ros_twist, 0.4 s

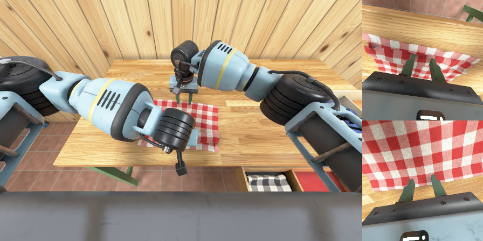R 592 -12 843, 0 0 -100, 10 100 0, 42. L 399 7 839, 34 -3 -94, 9 100 0, 38. Base. Head 0 55. Camera 203 0 1247, 57 0 -82, 0 -100 0

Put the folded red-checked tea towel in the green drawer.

right_twist: {linear: {x: 0.006, y: 0.014, z: -0.043}, angular: {x: 0.02, y: 0.00, z: 0.02}}
right_gripper: {position: 0.042}
left_twist: {linear: {x: 0.002, y: 0.004, z: -0.037}, angular: {x: 0.00, y: 0.00, z: 0.01}}
left_gripper: {position: 0.038}
cmd_vel: {linear: {x: 0.000, y: 0.000}, angular: {z: 0.000}}
head: {pan: 0.00, tilt: 0.00}
